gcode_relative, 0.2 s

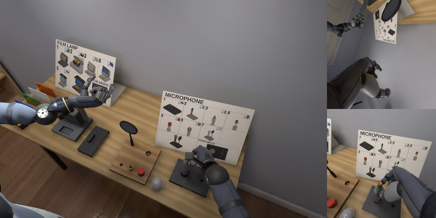R 516 -194 982, -3 49 -87, 100 1 -3, 2, tips 15 35 124, 16 59 126, 7 45 63, -10 43 56, -22 42 51. L 558 200 1221, 95 0 31, -12 92 36, 39, tips 16 -10 124, 15 -84 125, 6 -43 74, -10 -40 66, -22 -40 59. Camera 136 -241 1776, 57 25 -78, 41 -91 1

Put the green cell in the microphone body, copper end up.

T1 G91 G1 X0.0 Y0.0 Z0.0 A0.0 B0.0 C0.0 S4.6
T1 M100 (thumb) -0.1 -5.7 1.1
T1 M100 (index) 0.0 6.2 1.0
